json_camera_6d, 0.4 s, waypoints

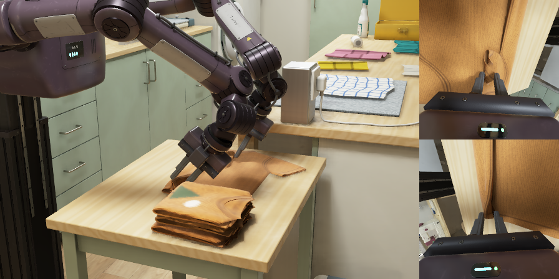R -67 91 1211, -59 66 47, 72 69 -7, 22. L 63 27 1398, -43 79 44, -82 -54 17, 22. Base. Camera 494, -1 -95 -31
{"right": {"position": [-0.067, 0.091, 1.211], "rotation": [0.370, -0.292, 0.882, 0.719, 0.692, -0.073], "gripper": 0.022}, "left": {"position": [0.063, 0.027, 1.398], "rotation": [-0.377, 0.292, -0.879, -0.823, -0.542, 0.173], "gripper": 0.022}, "base": [0.000, 0.000, 0.000]}

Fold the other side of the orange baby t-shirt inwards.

{"right": {"position": [-0.049, 0.080, 1.199], "rotation": [0.370, -0.291, 0.882, 0.721, 0.689, -0.075], "gripper": 0.022}, "left": {"position": [0.080, 0.013, 1.386], "rotation": [-0.376, 0.292, -0.879, -0.823, -0.541, 0.172], "gripper": 0.027}, "base": [-0.001, 0.001, 0.000]}
